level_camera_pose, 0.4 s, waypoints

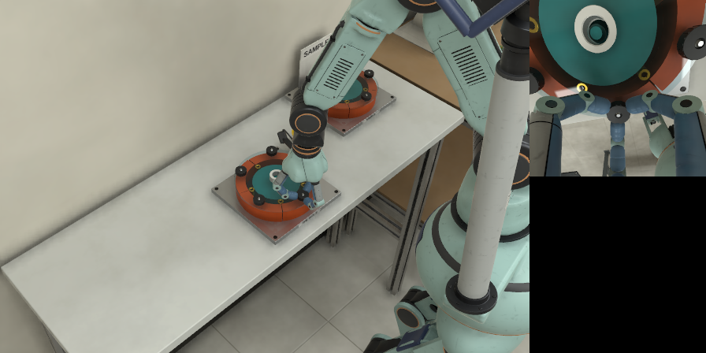R 91 1039 936, 0 100 0, 100 0 2, 21, tips 0 -18 132, 17 9 132, -16 9 132. Base. Camera 1932, 0 72 69, 100 -1 0
R523760484500600500600500502021t500500500i500500500m500500500 B500500500

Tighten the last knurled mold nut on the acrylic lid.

R523760484500600500600500502034t500493500i506504500m494504500
